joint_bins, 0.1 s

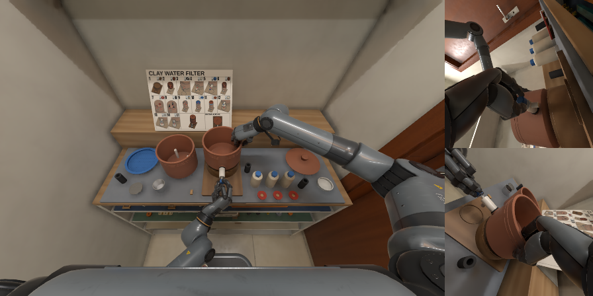R joints 47 53 -53 103 84 -53 -47, 587 -88 191, 26 0 -97, 0 100 0, 3, tips 16 38 123, 24 56 124, 6 57 124, -14 61 121. L joints -21 22 -51 105 24 33 -96, 417 1 127, 100 0 0, 1 90 -43, 11, tips 17 -32 123, 25 -60 124, 6 -58 124, -14 -43 56. Torso joints 760. Base. Head 0 50. Camera 127 0 710, 64 0 -77, 0 -100 0

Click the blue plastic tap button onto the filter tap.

128 128 128 128 128 128 128 0 128 128 128 128 128 128 128 128 128 128 128 128 129 131 128 131 129 124 132 0 128 128 128 128 128 128 128 128 128 128 128 128 128 128 128 128 128 128
